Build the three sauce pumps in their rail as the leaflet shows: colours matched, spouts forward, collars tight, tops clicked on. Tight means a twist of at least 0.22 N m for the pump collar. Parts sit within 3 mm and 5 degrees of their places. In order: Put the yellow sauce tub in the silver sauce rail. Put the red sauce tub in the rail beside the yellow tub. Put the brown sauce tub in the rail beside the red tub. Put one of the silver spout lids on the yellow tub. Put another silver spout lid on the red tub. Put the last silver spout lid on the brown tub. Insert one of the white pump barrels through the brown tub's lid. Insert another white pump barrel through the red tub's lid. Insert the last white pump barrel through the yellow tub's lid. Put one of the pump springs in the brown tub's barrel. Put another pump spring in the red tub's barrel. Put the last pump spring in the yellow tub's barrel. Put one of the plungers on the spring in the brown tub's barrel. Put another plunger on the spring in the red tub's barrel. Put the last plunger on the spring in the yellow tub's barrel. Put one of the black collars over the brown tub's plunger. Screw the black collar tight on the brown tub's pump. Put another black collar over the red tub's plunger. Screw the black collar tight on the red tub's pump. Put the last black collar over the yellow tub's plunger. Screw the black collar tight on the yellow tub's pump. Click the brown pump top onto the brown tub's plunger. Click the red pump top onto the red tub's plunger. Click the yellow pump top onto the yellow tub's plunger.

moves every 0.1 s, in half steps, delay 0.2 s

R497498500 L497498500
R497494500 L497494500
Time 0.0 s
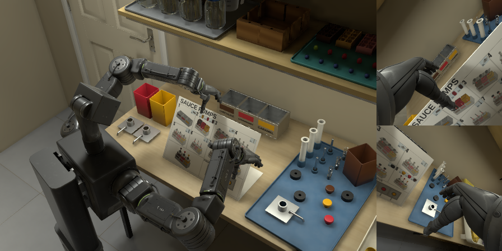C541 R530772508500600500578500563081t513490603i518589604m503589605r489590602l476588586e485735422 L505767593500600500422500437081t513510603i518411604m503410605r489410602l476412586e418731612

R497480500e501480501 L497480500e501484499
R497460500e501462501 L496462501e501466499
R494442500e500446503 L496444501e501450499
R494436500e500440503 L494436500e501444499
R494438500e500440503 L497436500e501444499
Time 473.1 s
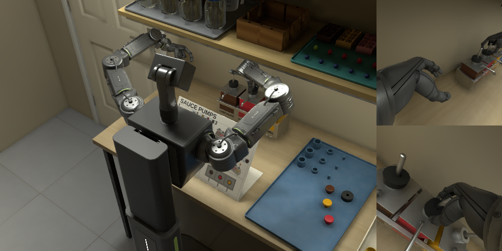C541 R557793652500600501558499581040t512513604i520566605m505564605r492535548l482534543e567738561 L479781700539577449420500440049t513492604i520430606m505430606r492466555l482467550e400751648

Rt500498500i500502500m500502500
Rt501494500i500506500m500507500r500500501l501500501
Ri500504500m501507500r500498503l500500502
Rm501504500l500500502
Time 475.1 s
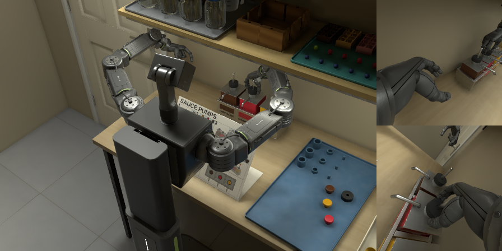C541 R556793652500600500439500579054t512506604i520572605m506573606r492534555l482533550e569754561 L479781700539576448420500440049t513492604i520430606m505430606r492466555l482467550e400751648

Rt500501500m500499500
Rt500505500i500495500m500495500
hold
Rt500505500m500495500
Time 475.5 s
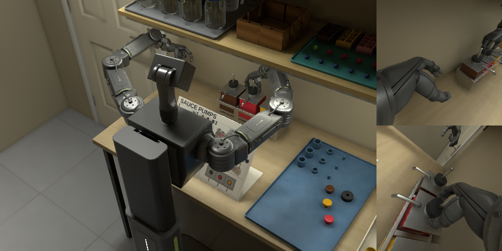C541 R556793652500600499438500579054t512506604i520572605m506572606r492534555l482533550e569754561 L479781700539576448420500440049t513492604i520430606m505430606r492466555l482467550e400751648

Rt500505500i500495500m500499500
Ri500495500
Rt500504500i500499500
Ri500498500m500497500
Rt501509499i499495499m500494499r500500498l500500499
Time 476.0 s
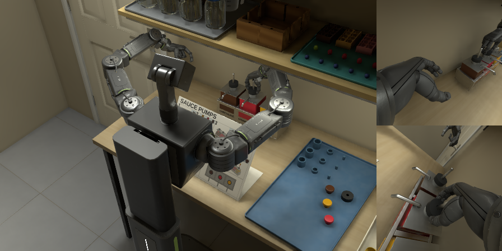C541 R556793652500600499438500579043t512513605i520567606m506569606r492534555l482533550e569754561 L479781700539576449420500440049t513492604i520430606m505430606r492466555l482467550e400751648

Rt501514498i499491499m500491498l500500498
Rr500500497
R500498496500524500500t501515497i499491499m499491498l500500498
R502500496499558498500r500500498l500500498
R502500496500588500500m500492498r500500498
R501500495502602499500t502514498i499492499m500493499r500500498l501500498
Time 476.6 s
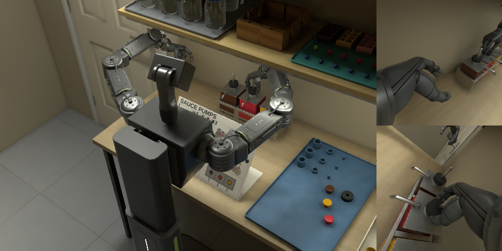C541 R556793652500600499444501583040t512514604i520565605m505567605r492534552l482533547e569753561 L479781700539576448420500440049t513492604i520430606m505430606r492466555l482467550e400751648

R500500496502606499500t502515498i499491499r500500498e499438487
R498500497502608499500r500500498l500501498e484436505
R498500497502610499500m500492498r500500498l500500498e469442523
R498500497502610499500r500501498l500500498e458456536
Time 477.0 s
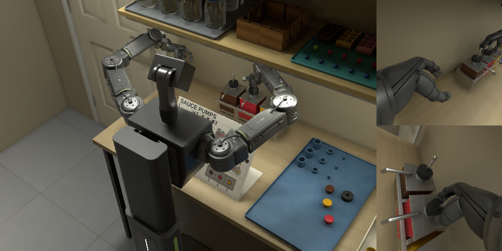C541 R557793652500600499498501600040t512514604i520566605m505567605r492534550l483533545e573746556 L479781700539576448420500440049t513492604i520430606m505430606r492466555l482467550e400751648

R499500498502588499500e461472537
R501498497502554499500
hold
Rt503516497r499501499l500501500
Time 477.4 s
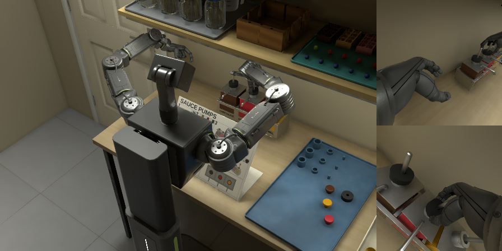C541 R556793652500600499553501585040t512514605i520565605m505567605r492534548l482534543e567737559 L479781700539576448420500440049t513492604i520430606m505430606r492466555l482467550e400751648

Rt502511498i499494499m500495499
hold
Rt501508499i499496499m500497499
Rt500503500i500499500m500499500
Rt500499500i500501500m500501500
Rt500499500i500501500m500501500
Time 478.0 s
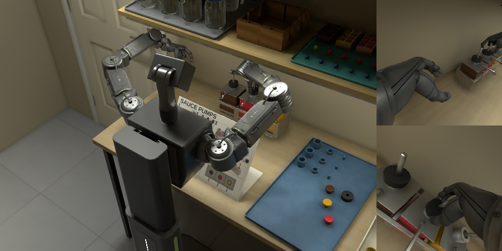C541 R557793652500600500558500582042t512512604i520566605m505568605r491535547l482535543e566736561 L479781700539576449420500440049t513492604i520430606m505430606r492466555l482467550e400751648

Rt500498500i500502500m500502500
Rt500498500i500502500m500502500
Rt500494500i500505500m500505500r500500501l500500501
Rt500495500m500503500r500499504l501498502
Rr500499503l500499504
Rr500499505l500499503
R501500497500492500500
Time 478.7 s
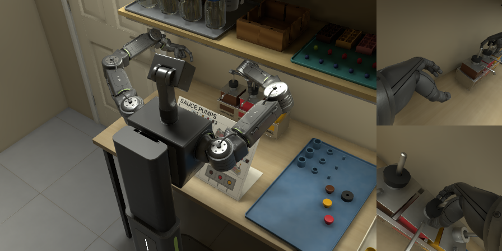C541 R557793652500600500558500582053t512506604i520572605m505572605r491534550l482533544e566736561 L479781700539576449420500440049t513492604i520430606m505430606r492466555l482467550e400751648

R500500496500462500500r500500504l500500501
R500498496500428500500r500500502l500500501
R501498495500404500500r500500502l500500501
R502498496501394502500l500500501
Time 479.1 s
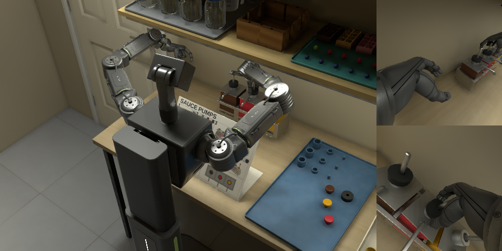C541 R556794652500600499548501588054t512506604i520572605m505572605r491534554l482533547e567737560 L479781700539576448420500440049t513492604i520430606m505430606r492466555l482467550e400751648

R503498498503392501500l500500501
R503498498503390501500l500500501
R503498498503390501500l501500501
R503500498501398502500l501500501e471548542
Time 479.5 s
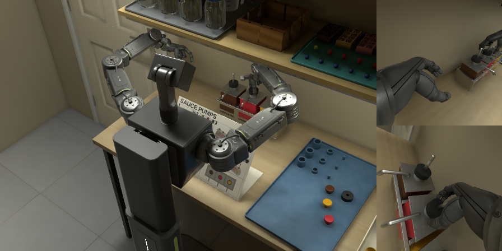C541 R556793652501600498490502599054t512506604i520572605m505572605r491534556l482533548e572744556 L479781700539577449420500440049t513492604i520430606m505430606r492466555l482467550e400751648

R501500497502428503500
Rl500500501
R499498494503486501500
R500498496
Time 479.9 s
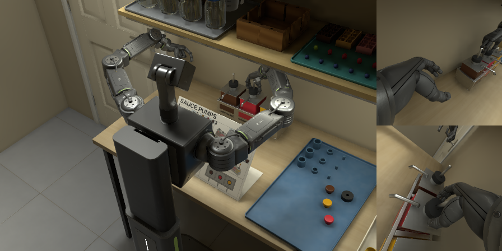C541 R557794652500600499441501581054t512506604i520572605m505572605r491534556l482533549e570753560 L479781700539576449420500440049t513492604i520430606m505430606r492466555l482467550e400751648

hold
hold
Rt500501500i500499500m500499500
R500498496t500505500i500495500m500495500
hold
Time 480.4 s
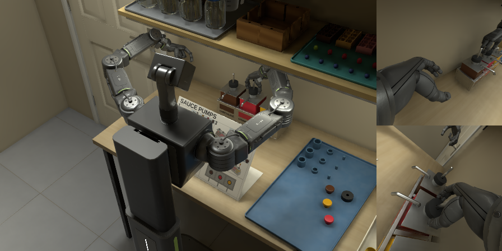C541 R557794652500600500439500579054t512506604i520572605m505572605r491534556l482533550e569753561 L479781700539577449420500440049t513492604i520430606m505430606r492466555l482467550e400751648

Rt500505500i500495500m500495500
Rt500504500i500495500m500495500
Rt500504500i500495500m500495500
Rt501500500i499500500m501500500
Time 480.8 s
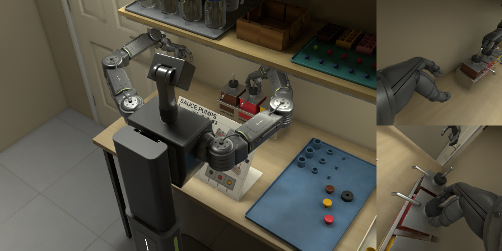C541 R557793652500600500439500579043t512511605i520566605m505567605r491534556l482533550e569753561 L479781700539576449420500440049t513492604i520430606m505430606r492466555l482467550e400751648

R501498497500510500500t501505499i500498499m500498499r500500499
R501500497500524500500t501512498i499495499m500495498r500500497l500500498
R501498497500538500500t501516498i500492499m500492498
R500498496500544500500l501500498
R500498496500548500500t501515498i499491499m500492499r500500498l501501498
